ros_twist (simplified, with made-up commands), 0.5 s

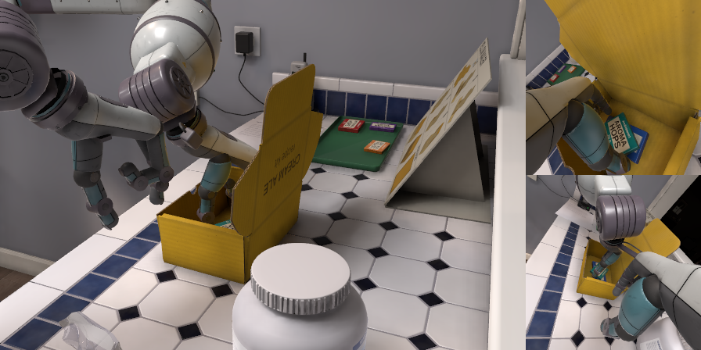R 737 -103 165, 3 8 -100, 33 94 8, 31, tips 21 22 154, 22 93 154, 9 54 93. L 770 113 49, 0 0 -100, -50 -87 0, 59, tips 21 -4 153, 21 -112 155, 9 -54 92. Base. Camera 1149 -580 474, -39 82 -41, 90 43 0

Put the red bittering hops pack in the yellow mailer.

right_twist: {linear: {x: 0.000, y: 0.000, z: 0.000}, angular: {x: 0.00, y: 0.00, z: 0.00}}
right_gripper: {position: 0.031}
right_thumb: {thumb_x: 0.000, thumb_y: 0.000, thumb_z: 0.000}
right_index: {index_x: 0.000, index_y: 0.000, index_z: 0.000}
right_middle: {middle_x: 0.000, middle_y: 0.000, middle_z: 0.000}
left_twist: {linear: {x: -0.029, y: 0.094, z: 0.160}, angular: {x: -0.01, y: 0.00, z: -0.12}}
left_gripper: {position: 0.058}
left_thumb: {thumb_x: 0.000, thumb_y: -0.002, thumb_z: 0.000}
left_index: {index_x: 0.000, index_y: 0.000, index_z: 0.000}
left_middle: {middle_x: 0.000, middle_y: 0.000, middle_z: 0.000}
cmd_vel: {linear: {x: 0.000, y: 0.000}, angular: {z: 0.000}}
